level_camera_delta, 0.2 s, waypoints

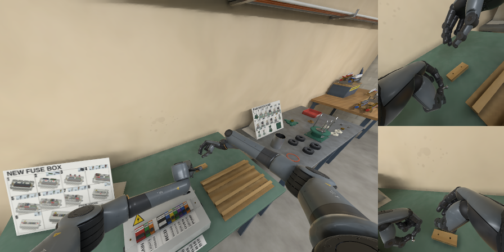R 82 593 555, -62 71 -33, -47 0 88, 15, tips 17 31 123, 25 63 124, 6 63 124, -13 40 66. L 16 674 473, 31 95 4, 19 -2 -98, 0, tips 17 -38 107, 24 -52 109, 6 -44 65, -13 -42 58. Base. Head -14 34. Camera 1565, 0 56 83, 100 0 0

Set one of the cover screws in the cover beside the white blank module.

R498500497500500500501t500500500i500501500m500500500r500500501 L490498499498495485500t501498499i500504498m500500500r500501501 B500500500 E500500
